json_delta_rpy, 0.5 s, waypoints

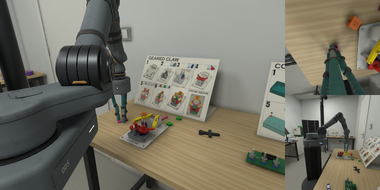R 151 477 14, 0 0 -100, 100 2 0, 21. Base. Camera 324 -262 399, -9 94 -34, 100 8 -4

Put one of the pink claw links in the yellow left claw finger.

{"arm": {"position": {"x": 5.4, "y": -4.6, "z": 30.0}, "rotation": {"roll": 0.2, "pitch": 0.1, "yaw": -0.3}, "grip": 0.08}}
